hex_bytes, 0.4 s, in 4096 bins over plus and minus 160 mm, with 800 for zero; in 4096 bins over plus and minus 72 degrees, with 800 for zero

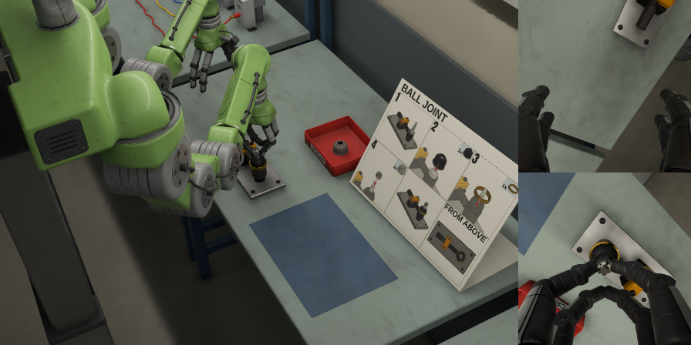R -92 1150 1373, 0 100 -1, -92 0 38, 10, tips 19 -13 145, 18 13 145, -18 4 145, -18 -5 146. L -203 1079 1610, 0 100 0, -64 0 -77, 126, tips 18 74 146, 18 -74 146, -18 -74 147, -18 74 147. Base. Camera 1260, -5 67 74, 100 8 0

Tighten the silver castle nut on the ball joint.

8037E580D8018008C2FFF8008008008008017F4800800800800800800800800800800800800000800800800800800800800800800800800800800800800
